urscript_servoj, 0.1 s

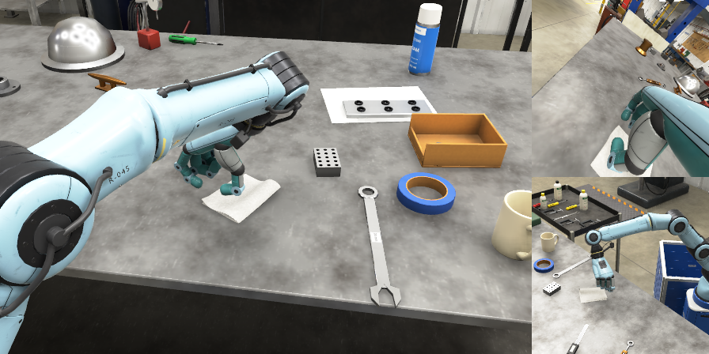R joints 71 36 -2 67 36 88 -105, 591 -627 951, -1 0 -100, 86 50 -1, 23, tips 20 27 128, 20 84 129, 7 52 89, -12 48 79, -26 46 71. Camera -60 -275 1500, 66 -48 -58, -59 -81 0
servoj([1.2339, 0.6271, -0.0414, 1.1663, 0.6239, 1.5432, -1.8284])
rq_move(204)
set_thumb([0.020, 0.027, 0.128])
set_index([0.020, 0.084, 0.129])
set_middle([0.007, 0.052, 0.089])
set_ring([-0.012, 0.048, 0.079])
set_little([-0.026, 0.046, 0.071])

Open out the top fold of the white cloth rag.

servoj([1.2305, 0.6284, -0.0382, 1.1682, 0.6299, 1.5313, -1.8310])
set_thumb([0.020, 0.028, 0.128])
set_little([-0.025, 0.046, 0.072])
